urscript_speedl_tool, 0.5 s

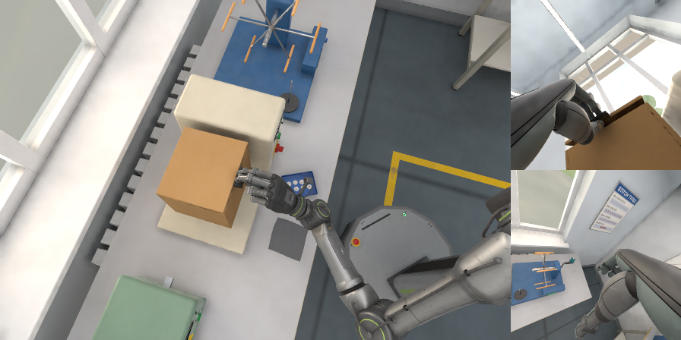R 425 269 778, 0 100 0, -46 0 89, 114, tips 18 -13 147, 25 124 148, 5 125 149, -15 125 145, -33 123 122. L -33 854 293, -95 11 29, 11 99 -3, 1, tips 19 -48 145, 28 -67 148, 7 -67 147, -11 -48 69, -25 -48 62. Camera 1148, 1 94 35, 100 -1 0

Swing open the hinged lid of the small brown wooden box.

speedl(in_tool([0.000, 0.000, 0.000, 0.00, 0.00, 0.00]), a=5) # right
rq_move(0) # right
set_thumb([0.000, 0.000, 0.000]) # right
set_index([0.000, 0.000, 0.000]) # right
set_middle([0.000, 0.000, 0.000]) # right
set_ring([0.000, 0.000, 0.000]) # right
set_little([0.000, 0.000, 0.000]) # right
speedl(in_tool([0.001, -0.125, 0.015, -0.56, 0.01, 0.01]), a=5) # left
rq_move(254) # left
set_thumb([0.000, 0.000, 0.000]) # left
set_index([0.000, 0.000, 0.000]) # left
set_middle([0.000, 0.002, -0.001]) # left
set_ring([-0.001, -0.005, -0.003]) # left
set_little([-0.001, -0.002, -0.002]) # left
